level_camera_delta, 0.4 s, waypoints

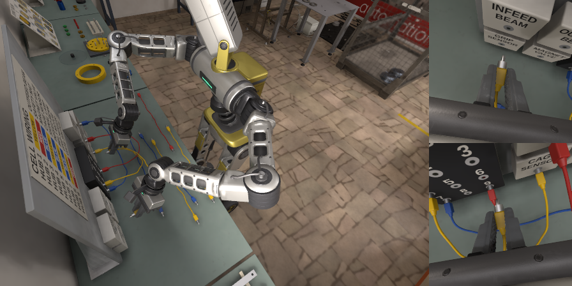R -369 781 519, -47 85 -25, -47 0 88, 13. L -197 736 248, -43 84 -32, -59 0 80, 13. Base. Camera 1743, 7 80 60, 100 -8 0

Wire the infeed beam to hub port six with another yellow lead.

R481533471499493500487 L473529478500509500487 B500500500
